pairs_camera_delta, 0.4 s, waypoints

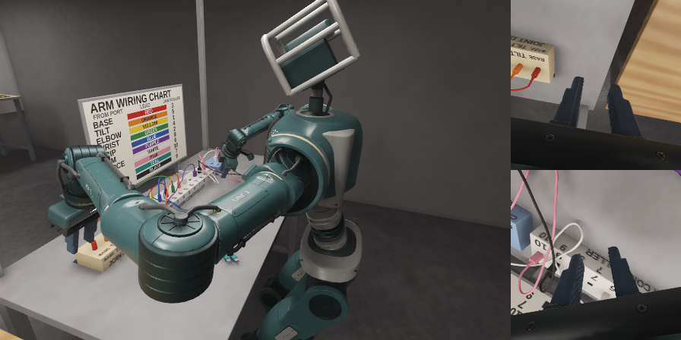R -144 10 1231, -35 64 68, 22 76 -61, 30. L -377 155 599, -35 81 47, -33 36 -87, 30. Base. Camera 598, 3 -92 -39

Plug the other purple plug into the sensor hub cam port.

R: position x=+47 y=+19 z=-36 rotation rx=+6.4 ry=-3.1 rz=-35.5 | L: position x=+0 y=+0 z=+0 | base forward=+0 left=+0 turn_left=+0.0
